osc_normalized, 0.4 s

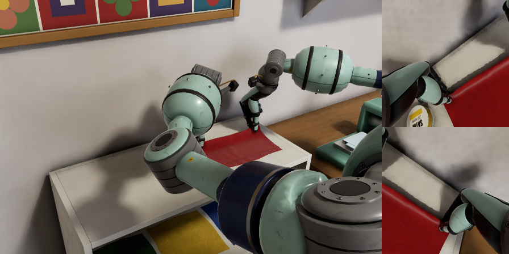R 665 -187 29, -26 1 -96, 96 -2 -26, 0, tips 15 38 125, 17 52 126, 6 45 63, -10 43 56. L 669 7 29, -27 1 -96, -96 2 27, 0, tips 15 -40 126, 19 -52 126, 6 -45 63, -10 -43 56. Camera -82 498 566, 75 -46 -48, -52 -85 0

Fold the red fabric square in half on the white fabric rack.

[0.003, 0.000, -0.002, 0.000, 0.000, 0.000, 1.00, 0.000, 0.000, 0.000, 0.000, 0.000, 0.000, 0.000, 0.000, 0.000, 0.000, 0.000, 0.000, 0.004, -0.003, -0.008, 0.000, 0.000, 0.000, 1.00, 0.000, 0.000, 0.000, 0.000, 0.000, 0.000, 0.000, 0.000, 0.000, 0.000, 0.000, 0.000]
